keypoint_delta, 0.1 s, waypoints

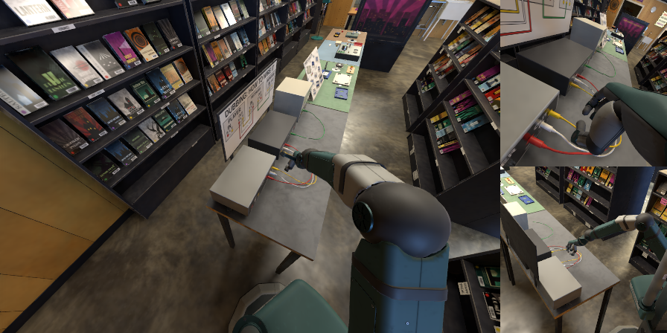R 181 632 503, -34 94 9, 48 9 87, 6, tips 18 32 106, 18 62 108, 6 44 74. Base. Head 57 51. Camera 750, 0 78 62, 100 0 0

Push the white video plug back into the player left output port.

R501501501495498495500499503i500500500m500500500 B500500501 E498500
